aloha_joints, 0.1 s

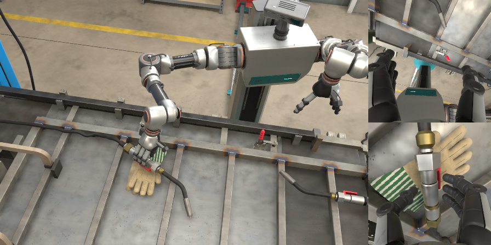R joints 130 87 -124 102 80 -88 60, 499 -684 75, 18 -19 -97, 67 -70 26, 48, tips 0 -33 144, 23 33 146, 0 33 146, -23 33 146. L joints 129 -10 -107 25 -52 115 -53, 563 -39 386, 0 0 -100, 0 -100 0, 126, tips 0 76 145, 23 -74 147, 0 -74 147, -23 -74 147. Torso joints 587. Base. Camera 1381 -700 1385, -62 12 -77, 15 99 4
[2.256, -0.169, -1.870, 0.430, -0.901, 2.014, -0.921, 1.00, 0.000, 0.076, 0.145, 0.023, -0.074, 0.147, 0.000, -0.074, 0.147, -0.023, -0.074, 0.147, 2.271, 1.517, -2.169, 1.780, 1.399, -1.533, 1.055, 0.38, 0.000, -0.033, 0.144, 0.023, 0.033, 0.146, 0.000, 0.033, 0.146, -0.023, 0.033, 0.146, 0.587, 0.000, 0.000, 0.000]

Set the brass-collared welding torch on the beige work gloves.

[2.256, -0.170, -1.870, 0.429, -0.901, 2.015, -0.922, 1.00, 0.000, 0.076, 0.145, 0.023, -0.074, 0.147, 0.000, -0.074, 0.147, -0.023, -0.074, 0.147, 2.257, 1.517, -2.173, 1.777, 1.393, -1.514, 1.057, 0.40, 0.000, -0.035, 0.145, 0.023, 0.033, 0.146, 0.000, 0.034, 0.147, -0.023, 0.034, 0.147, 0.587, 0.000, 0.000, 0.000]
